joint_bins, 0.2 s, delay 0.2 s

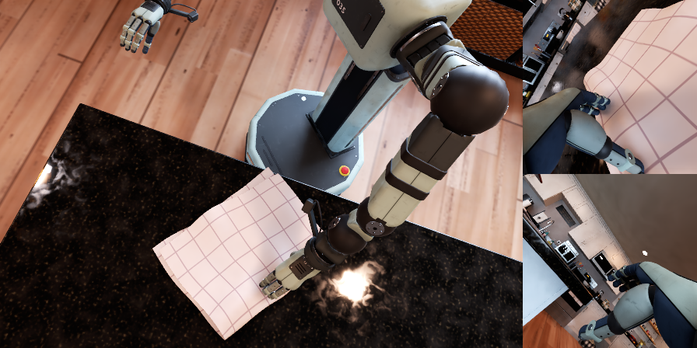R joints 91 55 35 95 -56 -4 -96, 568 -198 927, 64 52 -57, 40 40 82, 74, tips 13 -4 104, 18 83 105, 3 83 105, -10 83 102. L joints 143 21 -28 110 -15 7 -19, 496 425 929, 2 0 -100, -98 -21 -2, 81, tips 12 12 103, 18 -89 104, 4 -90 105, -10 -90 102. Torso joints 713. Camera 664 410 1765, -25 -22 -94, -89 44 13

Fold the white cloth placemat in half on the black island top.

128 128 128 128 128 128 128 235 128 128 128 128 128 128 128 128 128 128 128 128 127 123 132 131 141 132 149 235 129 127 128 128 128 128 128 128 128 128 128 128 128
